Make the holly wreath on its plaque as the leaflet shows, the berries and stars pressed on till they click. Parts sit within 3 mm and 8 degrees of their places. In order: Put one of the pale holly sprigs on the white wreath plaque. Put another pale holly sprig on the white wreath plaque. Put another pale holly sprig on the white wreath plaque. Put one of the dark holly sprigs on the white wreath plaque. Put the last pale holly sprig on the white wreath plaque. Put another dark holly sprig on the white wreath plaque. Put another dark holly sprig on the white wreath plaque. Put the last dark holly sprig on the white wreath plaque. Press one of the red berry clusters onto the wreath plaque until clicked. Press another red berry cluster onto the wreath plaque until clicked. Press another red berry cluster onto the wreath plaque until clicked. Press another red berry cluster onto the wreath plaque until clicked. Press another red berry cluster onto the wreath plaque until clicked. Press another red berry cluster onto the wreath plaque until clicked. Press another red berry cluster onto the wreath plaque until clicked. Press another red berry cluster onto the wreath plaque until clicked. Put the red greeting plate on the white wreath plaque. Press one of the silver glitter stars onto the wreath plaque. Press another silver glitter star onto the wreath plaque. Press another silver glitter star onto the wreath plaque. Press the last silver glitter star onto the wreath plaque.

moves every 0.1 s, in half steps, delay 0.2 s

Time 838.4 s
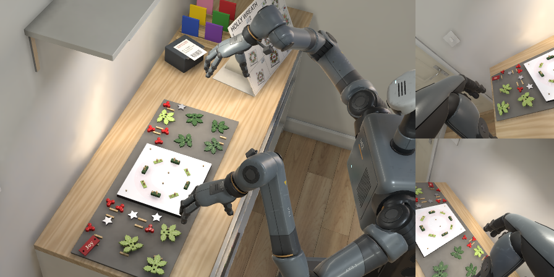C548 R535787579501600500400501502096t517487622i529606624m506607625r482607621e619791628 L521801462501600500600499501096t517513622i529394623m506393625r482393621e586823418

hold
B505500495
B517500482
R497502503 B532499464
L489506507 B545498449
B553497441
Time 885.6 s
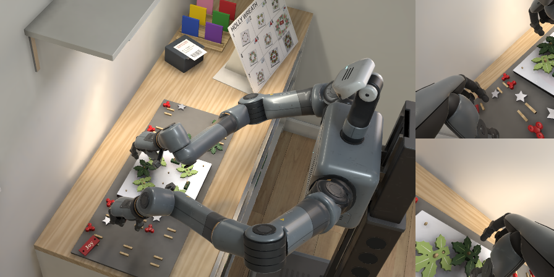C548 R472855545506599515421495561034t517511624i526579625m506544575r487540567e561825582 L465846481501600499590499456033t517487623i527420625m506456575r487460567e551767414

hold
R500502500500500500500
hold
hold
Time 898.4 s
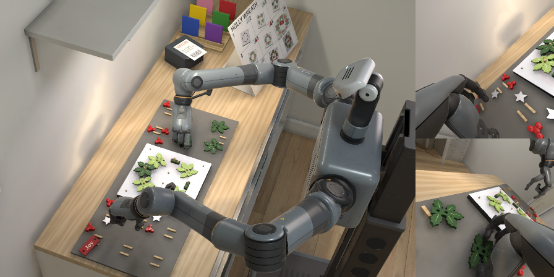C548 R509870583500600501490501400029t517515608i527578609m506543574r487540566e591822626 L465846481501600499590499456033t517487623i527420625m506456575r487460567e551767414

hold
hold
hold
Rt501505500i500496500
hold
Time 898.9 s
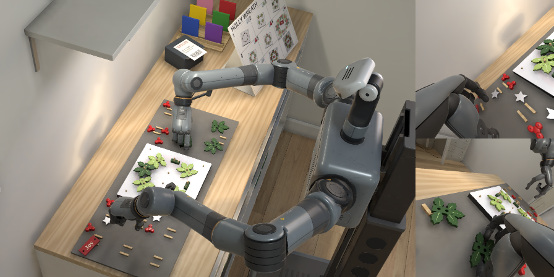C548 R509871583500600501490501400029t517515608i527578609m506543574r487540566e591822626 L465846481501600499590499456033t517487623i527420625m506456575r487460567e551767414

Rt500505500i499496500
Rt500503500i500495500
Rt500499499i500498499
Rt501501499i500497498m500500499r500500499
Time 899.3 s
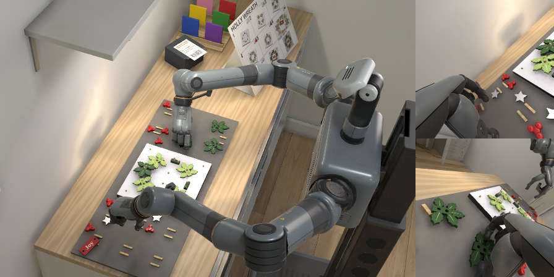C548 R509870583500600501490501400023t517519608i526574610m506543574r487540566e591822626 L465846481501600499590499456033t517487623i527420625m506456575r487460567e551767414

Rt501504499i500495498m500500497r500500497
Rt501506499
Rt500507499i499494499m500500497r500500497
R501492497500504500500m500500497r500500497
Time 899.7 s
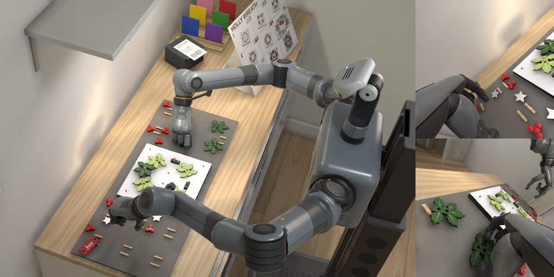C548 R509870583500600501490501400023t518518608i526573609m506543572r487540564e591822626 L465846481501600499590499456033t517487623i527420625m506456575r487460567e551767414

R502480490500512500500m500500497
R500464473500530500500i499493498m500500497r500500497
R500450448500556500500
R503450431502576499500t501507498m500500497r500500497
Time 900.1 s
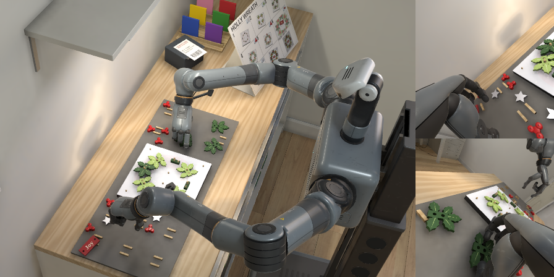C548 R509866580500600501479501402023t517519608i526573609m506543569r487540561e593821628 L465846481501600499590499456033t517487623i527420625m506456575r487460567e551767414

R507460425500584500500
R507472422498588501500e516518501
R506486420499590503500m500501498r500501499
R505496417501590502500
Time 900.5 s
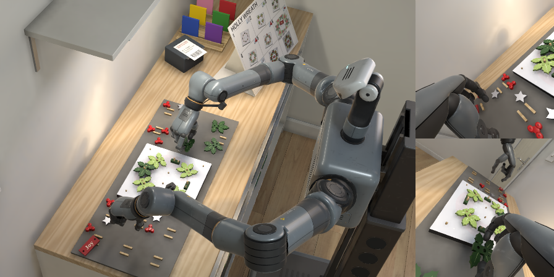C548 R508857564502600501427502432022t516519608i526573609m506543566r487540558e598821631 L466846481501600499590499456033t517487623i527420625m506456575r487460567e551767414

R505502412501592502500
R505504408501596502500t502507498m500501499r500501499
R505502405501598502500
R505500412501592502500
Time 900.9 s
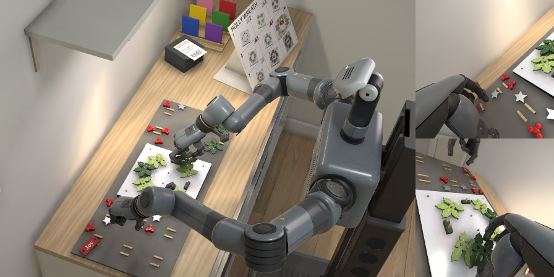C548 R508857545502600500400502495023t516519608i526573610m506545564r487542557e588832619 L465846481501600499590499456033t517487623i527420625m506456575r487460567e551767414

R505500430503574501500
R506504454503554501500
R504508478502530499500
R504508494
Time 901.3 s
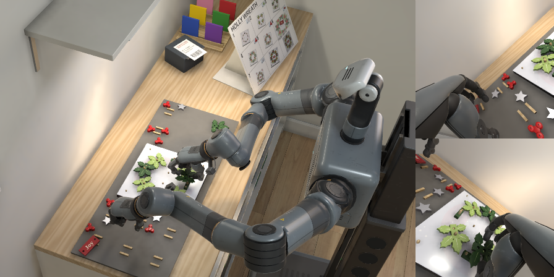C548 R507857531500600499413501549023t517519608i526573610m506545564r487542557e574838596 L465846481501600499590499456033t517487623i527420625m506456575r487460567e551767414

hold
R500502500
R500502500
hold
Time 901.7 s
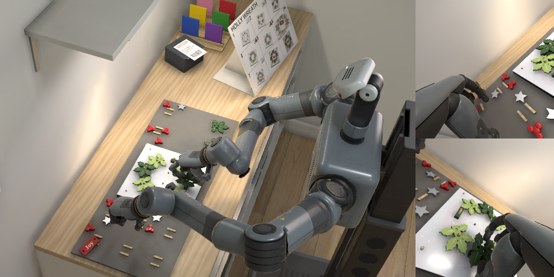C548 R508858530501600499415501553023t517519608i526573610m506545564r487542557e574839594 L465846481501600499590499456033t517487623i527420625m506456575r487460567e551767414

hold
R503502501502500504500
hold
R503504501
R503506501501500502500
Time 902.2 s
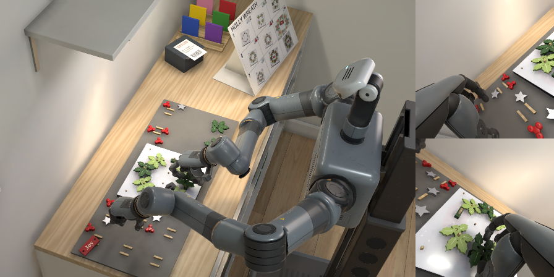C548 R508859530499600500415499553023t517519608i526573610m506545564r487542557e574839595 L465846481501600499590499456033t517487623i527420625m506456575r487460567e551767414

R503506501
R502506499
R500508500
R500510500
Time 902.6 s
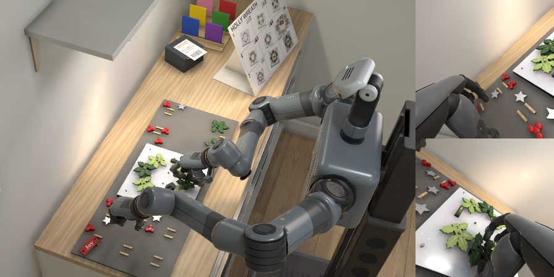C548 R508860530498600501415498553023t517519608i526573610m506545564r487542557e575839595 L465846481501600499590499456033t517487623i527420625m506456575r487460567e551767414

R500510500
R500510500
R501512502
R501510502
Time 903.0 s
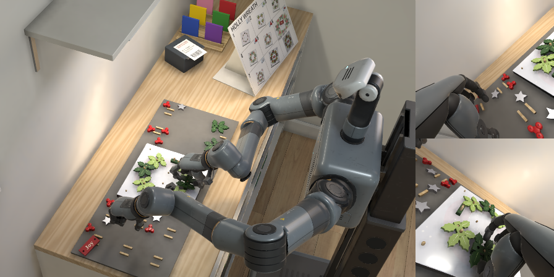C548 R508862530499600501415498553023t517519608i526573610m506545564r487542557e575840595 L465846481501600499590499456033t517487623i527420625m506456575r487460567e551767414

hold
hold
Rt502505499i500495498
R501500502t501501500i500498500
R501494502t500499500i500501500
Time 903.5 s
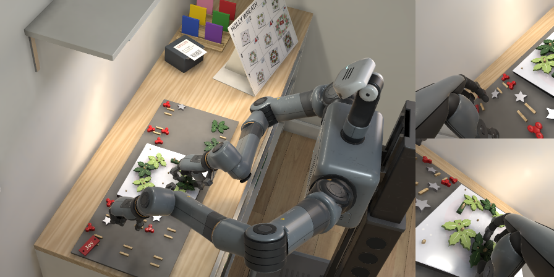C548 R508863530498600501415498553023t517519608i526573610m506545564r487542557e576840595 L465846481501600499590499456033t517487623i527420625m506456575r487460567e551767414

R503486505500496500500t500498500i500502500e496490509
R511476526500480500500t499497500i500503500
R521474554499462498500t499497500i500503500
R533482586499442498500t500497500i501504500m500499504r500499504
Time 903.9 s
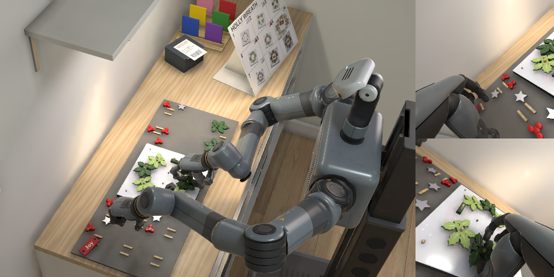C548 R508862531498600501414498552025t517518608i526574610m506545564r487542557e575840596 L465846481501600499590499456033t517487623i527420625m506456575r487460567e551768414

R542494609499424498500m500498507r500499505
R547500618499416498500m500498507r500499505e647438638
R546502616499414498500i500500499m500500506r500499506e649412617
R543502611499416498500m500501505r500499505
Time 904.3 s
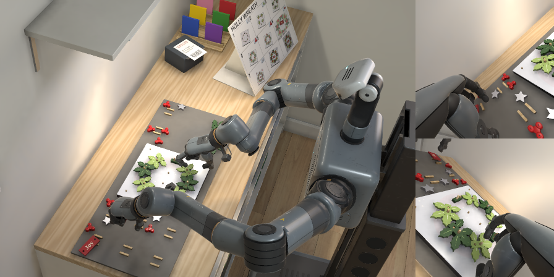C548 R516859547500600500401499513030t517515608i527578610m506544567r487541560e592835619 L465846481501600499590499456033t517487623i527420625m506456575r487460567e551768414

R540500605499420498500
R538500600499424498500m500500502r500500502 L499500498
R532502594500430500500
R530508595499432498500
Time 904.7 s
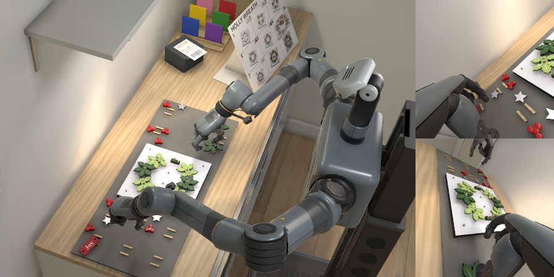C548 R528859574500600501416501446030t517515608i527578609m506544574r487540566e624808640 L465846481501600499590499456033t517487623i527420625m506456575r487460567e551767414

R532520598499430498500
R529528588499436498500
R519530560499458498500
R508526529499480498500
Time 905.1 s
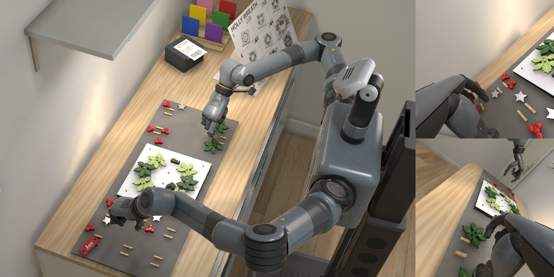C548 R537863595499600502454501411030t517515608i527578609m506544575r487540567e628803641 L465846481501600499590499456033t517487623i527420625m506456575r487460567e551767414

R504514512499492498500
R501504502
hold
hold
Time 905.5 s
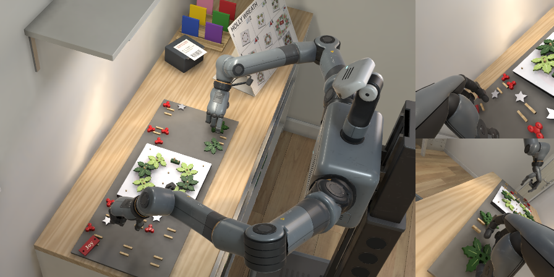C548 R539867601499600501468500405030t517515608i527578609m506544575r487540567e627806641 L465846481501600499590499456033t517487623i527420625m506456575r487460567e551767414

R497502504
R494506505501500497500
R495508503
R496510502
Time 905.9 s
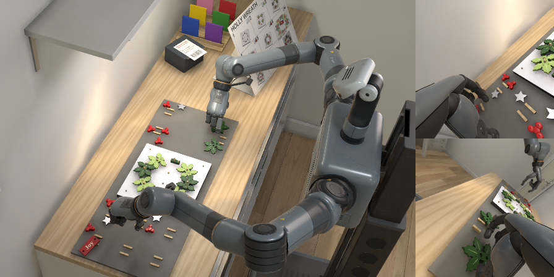C548 R539867601500600501468501405030t517515608i527578609m506544575r487540567e627806641 L465846481501600499590499456033t517487623i527420625m506456575r487460567e551767414

R496510502
R498510501
R498508501
hold
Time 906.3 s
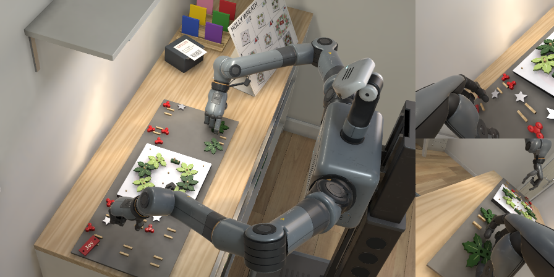C548 R537869602501600501468501405030t517515608i527578609m506544575r487540567e625808641 L465846481501600499590499456033t517487623i527420625m506456575r487460567e551767414

R500502500
hold
hold
hold
Rt500505499i499495500
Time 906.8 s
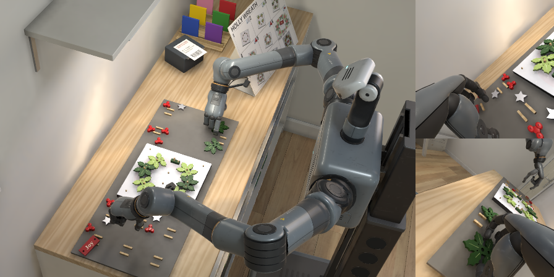C548 R537870602501600501468501405030t517515608i527578609m506544575r487540567e625808640 L465846481501600499590499456033t517487623i527420625m506456575r487460567e551767414

hold
Rt500505500
Rt500504500i499495500
Rt500499500i500500501
Rt501501499i500498499r500500499
Rt501503499i500496498m500500497r500500497
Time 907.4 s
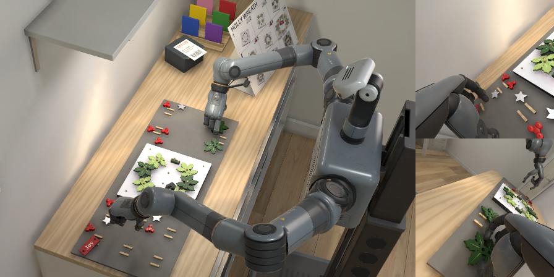C548 R537870602501600501468501405023t517519608i526573609m506544575r487540567e625808640 L465846481501600499590499456033t517487623i527420625m506456575r487460567e551767414

Rt501506499i500494498
Rt500505499m500500497r500500497
R500492500t500506499i499493498m500500497r500500497
R499480498m500500497r500500497
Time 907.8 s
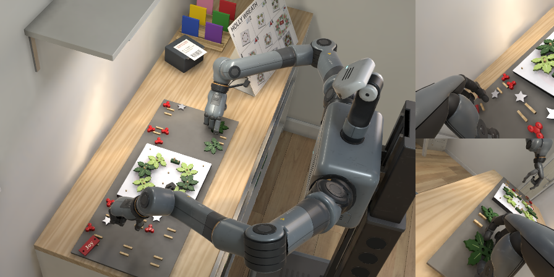C548 R537870602501600501468501405023t517519608i526573609m506544572r487540564e625808640 L465846481501600499590499456033t517487623i527420625m506456575r487460567e551767414

R490464485500502500500m500500497r500500497
R475452464500504500500
R458452436500504500500t502507498m500500497r500501497 L500500500
R444460407500506500500
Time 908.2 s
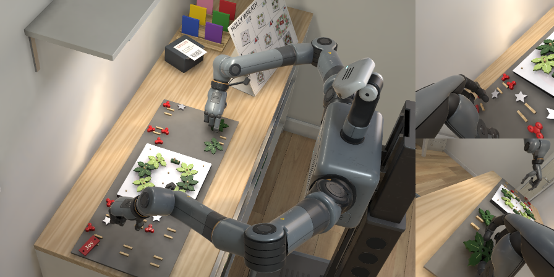C548 R536865600501600501467501406023t516519608i526572609m506544569r487540560e623807641 L465846481501600499590499456033t517487623i527420625m506456575r487460567e551767414

R436474393500508500500
R436488391498510501500m500500497r500501498
R436494393499510503500e417524469
R440494396499508503500
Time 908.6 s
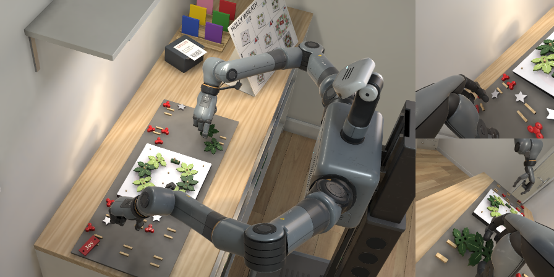C548 R523857580501600501462502407023t516519608i526573609m506544566r487541558e607814636 L465846481501600499590499456033t517487623i527420625m506456575r487460567e551767414

R437496395499508503500
R431502391501510502500
R427504389501510502500
R429504388499508503500
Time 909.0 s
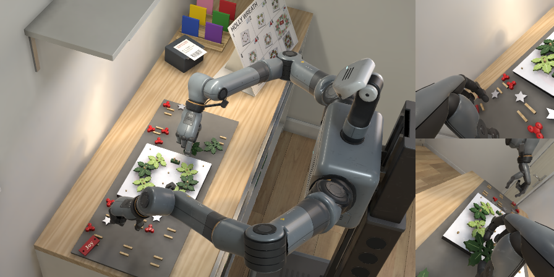C548 R509856556501600501456501410023t516519608i526573609m506544564r487542557e587818626 L465846481501600499590499456033t517487623i527420625m506456575r487460567e551768414

R432504389499508503500
R435502390499510503500
R442504404499508503500
R456504428499506503500
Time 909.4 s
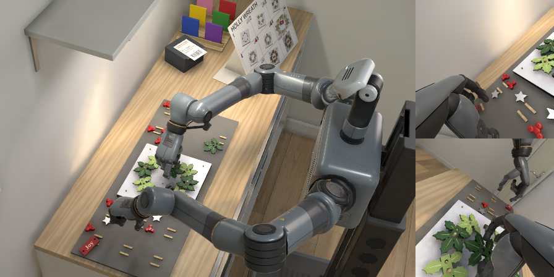C548 R494857532501600501451502413023t516519608i526573609m506544564r487542557e569819608 L465846481501600499590499456033t517487623i527420625m506456575r487460567e551768414

R474506457e476490463
R487508484499504503500e489496483
R496508500
R499506503
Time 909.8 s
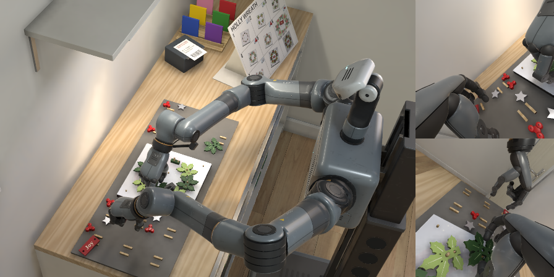C548 R486858518501600501448501415023t516519608i526573609m506544564r487542557e563818598 L465846481501600499590499456033t517487623i527420625m506456575r487460567e551767414

hold
hold
hold
R501500502
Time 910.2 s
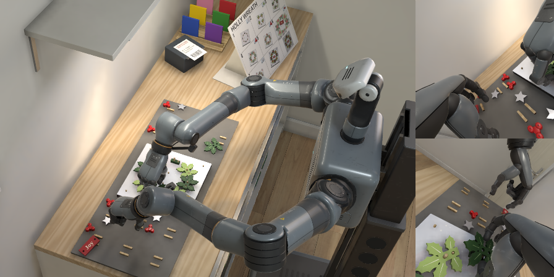C548 R485859518500600501447501415023t516519608i526573609m506544564r487542557e564818598 L465846481501600499590499456033t517487623i527420625m506456575r487460567e551767414

R502502504
R502504504
R502504504
R501506502
R500506500
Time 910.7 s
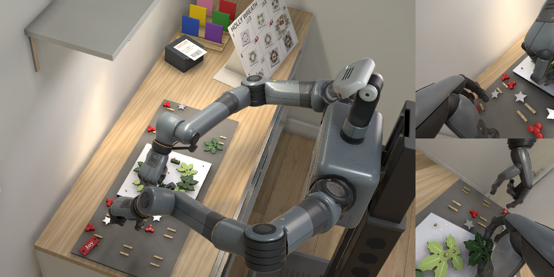C548 R486860519500600501447501415023t516519608i526573609m506544564r487542557e564819598 L465846481501600499590499456033t517487623i527420625m506456575r487460567e551767414

R502508499
R500510500
R501512502
R501510502
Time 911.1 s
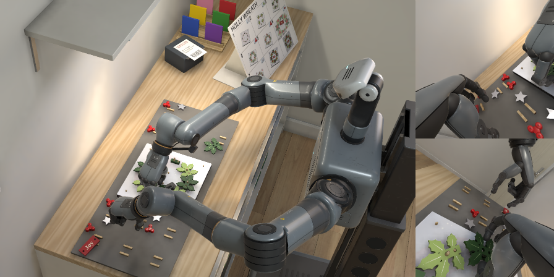C548 R486861519500600501447501415023t516519608i526573609m506544564r487542557e564820598 L465846481501600499590499456033t517487623i527420625m506456575r487460567e551767414

R501508502
R500510500
R500508500
hold
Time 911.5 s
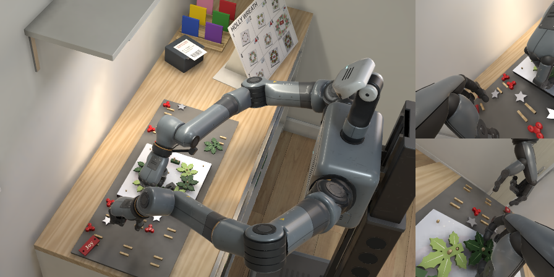C548 R486863519500600501447501415022t516519608i526573609m506544564r487542557e565820598 L465846481501600499590499456033t517487623i527420625m506456575r487460567e551767414

hold
Rt501503499i499496499m500501500 L489500501499496498500t500494500i500506500
R499498503t500501500i500499500m500499500 L472504503499490498500t500489500i499511500
R499490503t500499500i500501500m500499500 L437516512500476500500t500496500i500503500
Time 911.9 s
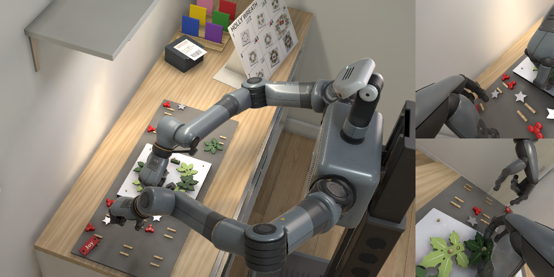C548 R486864519500600501447501415022t516519608i526573609m506544564r487542557e565821598 L465846481501600499590499456033t517487623i527420625m506456575r487460567e551767414

R503478505500496500500t500498500i500502500m500499500 L404532518500464500500i500501500
R517470520501488497500t500497500i500503500 L387548521500458500500t500497500i500503500e425530590
R533468544501480497500t500496500i500503499m500501500 L394554521500458500500t500497500e430540596
R553474569500470496500 L427542515499470503500t500496500e456538567
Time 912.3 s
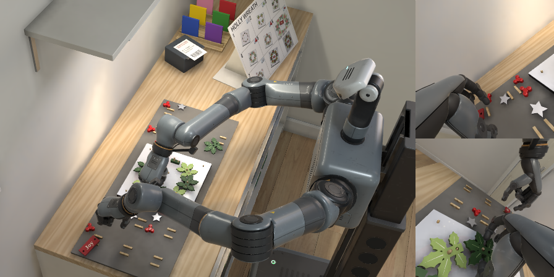C548 R486861519500600501448501415024t516519608i526575609m506543564r487542557e565820599 L453849483502600499596498471024t517481623i526426625m506456575r487460567e541770423

R571486587502462495500m500500505r500499504 L462526508500484504500i500503500e476528537
R581492593504458494500t501499500i500501500m500499507r500499505 L484512499t500493499i499507499m500500498r500500498
R582494595504456494500m500500508r500499505 Lt499500500i500501500m500500501r500501500
R580496596504454491500m500501506r500499506 Lt499500500i500499500m500500501
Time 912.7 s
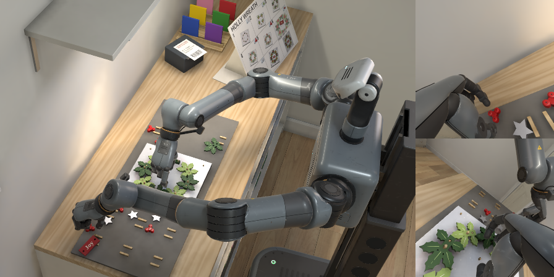C548 R497856533502600502466503406029t516515608i527577608m506544565r487542557e571818610 L436859486503600500600497493018t517478624i526431625m506456575r487460567e531777438

R577500598504454491500m500501504r500499505 L501500497m500500501r500500501
R575508599505454493500 Li500498500
R574516597506456495500r500500502e550486542
R572532589506458495500m500500501e550490537
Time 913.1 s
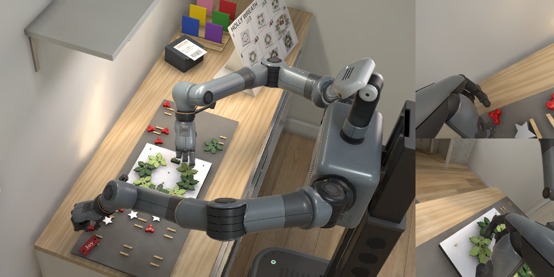C548 R517856558504600507503507400029t517515608i527578609m506544574r487540565e585817625 L436859486502600500600498494016t516477623i525432625m506456575r487460567e531777438

R564544577504464494500e546498528 L499500503
R547542552502474495500 L499500503
R525530528503486496500
R513518512
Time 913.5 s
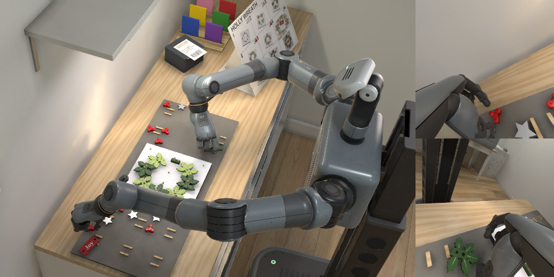C548 R531863577504599511531509405029t517515608i527578609m506544575r487540566e595816631 L436859486502600500600498494016t516477623i526431625m506456575r487460567e531777438

hold
hold
hold
R501502497 L503502501
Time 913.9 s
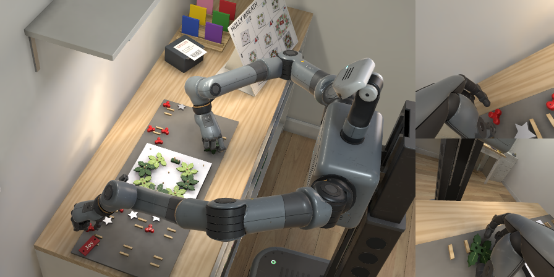C548 R534866579505599512535510407029t517515608i527578609m506544575r487540566e596816631 L436859486502600500600498494016t516477623i526431625m506456575r487460567e531777438

R503504496 L505506502500498500500
R504506498 L505510502
R503508501 L505512502
R500510500 L503514501
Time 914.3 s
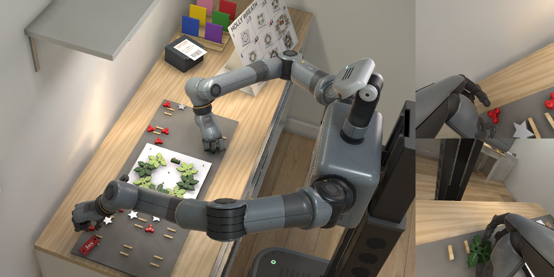C548 R534867578505599512535510407029t517515608i527578609m506544575r487540566e596816631 L436860486502600500600498495016t516477623i526431625m506456575r487460567e531778438

R500510500 L499512503
R502506499 L498508501
R503504501 L498506501
hold
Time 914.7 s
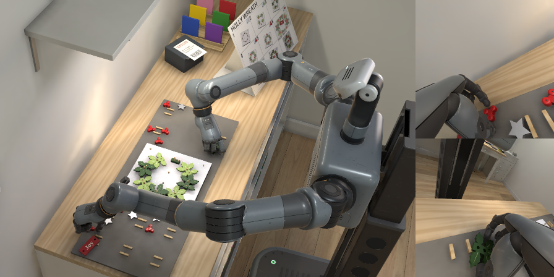C548 R534869578505599512535510407029t517515608i527578609m506544575r487540566e596817631 L436863486502600500600498495016t516477623i526431625m506456575r487460567e530779439

R500500500
hold
hold
hold
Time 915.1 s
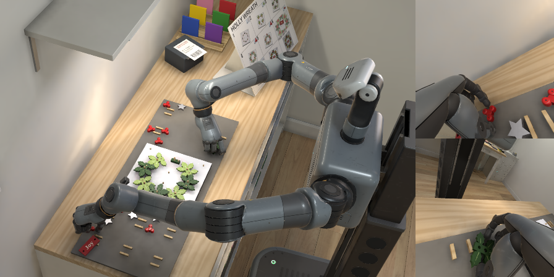C548 R534869579505599512535510407029t517515608i527578609m506544575r487540566e596817631 L436863486502600500600498495016t516477623i526431625m506456575r487460567e530780439

hold
hold
L502498499
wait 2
L500500500
hold
Rt500505500i499495501 Lt501495500i500504500
hold
Lt500495500i499504500
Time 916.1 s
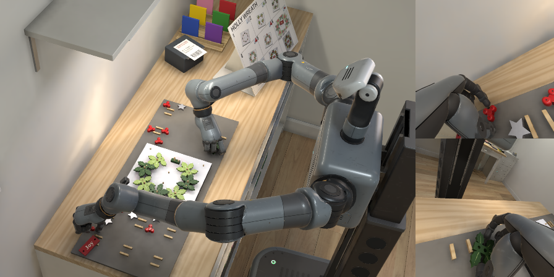C548 R534869579505599512535510407029t517515608i527578609m506544575r487540566e596817631 L436863486502600500600498495016t516477623i526431625m506456575r487460567e530779439

Rt500503500i499495500 Lt500496500i500504500
Rt500499499i500499499 Lt500497500i500504500
Rt501502499i500496498m500500499r500500499 Lt500501500i500501500
Rt501505498i500494497m500500497r500500497 Lt501496499i500505499m500500499r500500499
